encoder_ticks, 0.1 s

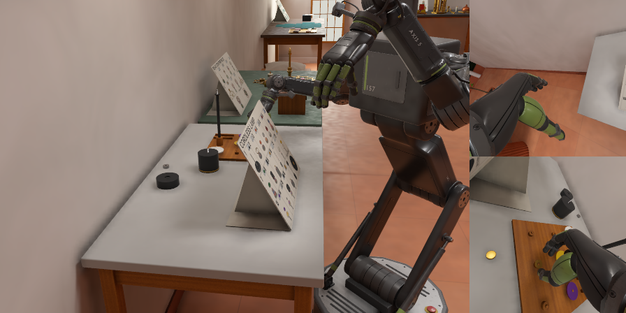R joints -44 27 57 122 71 -73 -31, 217 -480 61, 0 0 -100, 99 13 0, 35, tips 15 22 124, 23 72 125, 6 72 125, -10 40 66, -21 39 60. L joints 87 30 -36 89 51 -114 33, 549 215 436, 0 0 -100, -100 0 0, 96, tips 15 12 123, 21 -106 124, 4 -106 125, -13 -107 122, -28 -104 102. Torso joints 423. Base. Camera 1267 873 708, -51 -76 -40, -82 57 -3
1548,2361,2691,3435,2853,1223,1692,35,15,22,124,23,72,125,6,72,125,-10,40,66,-21,39,60,3036,2388,1636,3056,2632,746,2427,96,15,12,123,21,-106,124,4,-106,125,-13,-107,122,-28,-104,102,423,0,0,2048

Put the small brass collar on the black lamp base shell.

1549,2357,2688,3433,2850,1227,1689,35,15,22,124,23,72,125,6,72,126,-10,40,67,-22,39,60,3036,2388,1636,3056,2632,746,2427,96,15,12,123,21,-106,124,4,-106,125,-13,-107,122,-28,-104,102,423,0,0,2048
